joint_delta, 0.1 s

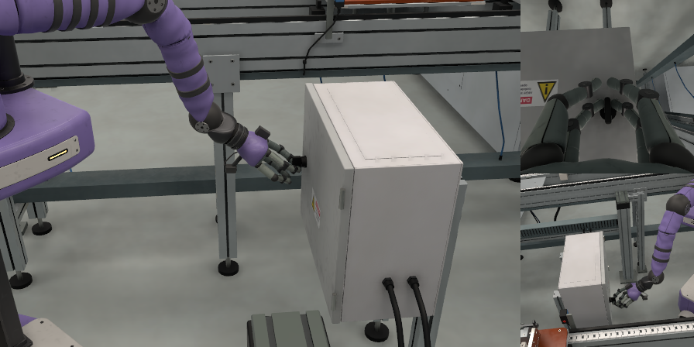R joints -88 89 2 70 59 -40 -113, 208 668 576, 55 57 -61, -71 71 2, 7, tips 18 -15 147, 18 8 147, -18 12 147, -18 -12 147. Torso joints 504. Camera 940 -332 1266, -56 67 -49, 77 64 0

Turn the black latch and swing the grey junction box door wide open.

R514495509519435499577493t500505500i500497500m500500499r500501500
